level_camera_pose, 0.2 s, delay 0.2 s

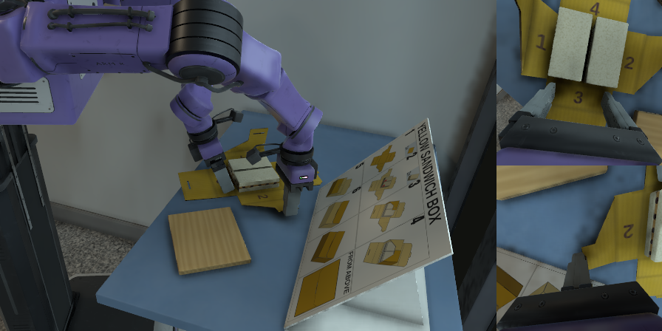R 122 561 727, 2 100 -6, -27 6 96, 0. L -33 575 866, 34 94 10, 29 0 -96, 87. Base. Camera 592, 3 53 85, 100 -5 0
R531640432502600494473506596000 L492644466534594510529500404087 B500500500

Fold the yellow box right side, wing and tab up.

R529633437500600500473500596000 L492645467533594510528500404088
